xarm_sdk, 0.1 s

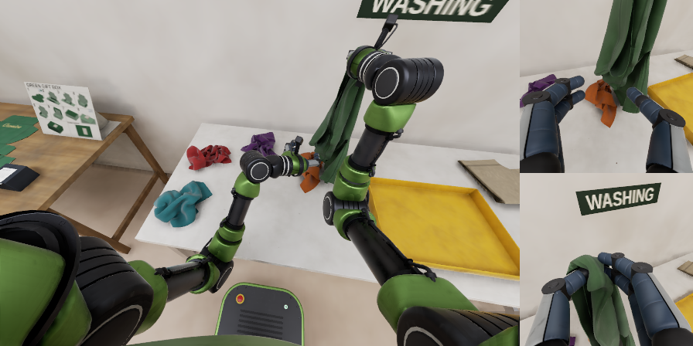R 691 -214 572, 91 -37 -17, -37 -93 0, 0, tips 0 -15 143, 12 -3 144, -12 -4 145. L 575 -88 307, 84 -41 -36, -43 -90 1, 60, tips 0 38 146, 12 -39 147, -12 -38 147. Base. Head 8 52. Camera 109 10 760, 61 9 -79, 14 -99 0
right.set_servo_cartesian([690.8, -213.8, 571.5, -178.6, -80.1, -23.2])
right.set_gripper_position(0)
right.move_thumb(0.0, -14.9, 142.9)
right.move_index(11.5, -3.0, 143.7)
right.move_middle(-11.5, -4.3, 144.5)
left.set_servo_cartesian([575.4, -88.2, 307.2, 179.1, -69.1, -24.8])
left.set_gripper_position(402)
left.move_thumb(0.0, 38.2, 145.9)
left.move_index(11.5, -38.9, 146.6)
left.move_middle(-11.5, -38.2, 146.9)
base.move(0.0, 0.0, 0.0)
head.move(8.0, 52.0)

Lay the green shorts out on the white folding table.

right.set_servo_cartesian([690.5, -213.9, 572.1, -178.7, -80.0, -23.0])
right.move_thumb(0.0, 10.2, 129.3)
right.move_index(11.5, -21.4, 132.5)
right.move_middle(-11.5, -24.2, 131.6)
left.set_servo_cartesian([596.7, -108.4, 308.3, 179.6, -66.5, -21.8])
left.set_gripper_position(379)
left.move_thumb(0.0, 34.9, 145.8)
left.move_index(11.5, -34.7, 146.6)
left.move_middle(-11.5, -32.9, 146.8)
base.move(0.0, 0.1, 0.0)
